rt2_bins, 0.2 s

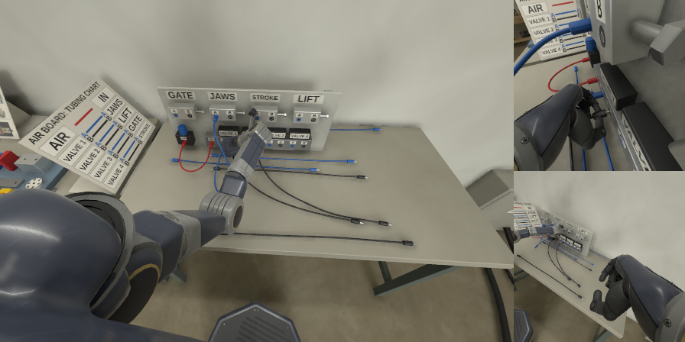R 381 -474 1271, 1 45 -90, 82 51 26, 10, tips 17 29 106, 18 64 108, 6 44 74, -10 40 66, -21 39 59. L 651 384 899, 44 18 -88, 38 -92 0, 1, tips 16 -35 106, 19 -57 108, 6 -45 63, -10 -42 56, -22 -42 51. Base. Head 24 50. Camera 103 30 1514, 59 26 -77, 41 -91 0

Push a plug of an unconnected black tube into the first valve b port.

0 127 128 128 128 128 128 230 128 128 128 128 128 128 128 128 128 128 128 128 128 128 128 132 129 128 128 128 133 254 128 128 128 128 128 128 128 128 128 128 128 128 128 128 128 128 128 128 128 128
